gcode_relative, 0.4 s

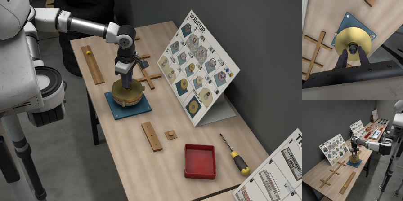R 571 214 961, 0 0 -100, -69 -72 0, 32. Base. Camera 248 -831 1982, 26 64 -72, 93 -36 3

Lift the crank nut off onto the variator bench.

G91 G1 X1.0 Y-1.4 Z0.2 A0.0 B0.0 C-47.4 S32.0
